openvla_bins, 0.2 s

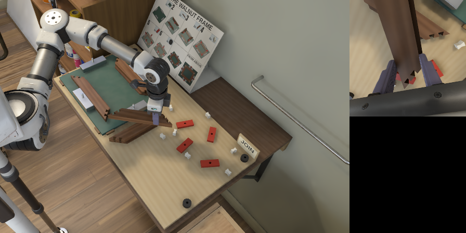R -64 -1 1147, -4 63 78, 15 -77 63, 42. Base. Camera 1028, 5 -62 -78

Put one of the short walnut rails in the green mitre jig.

111 97 152 131 98 91 73 128 128 128
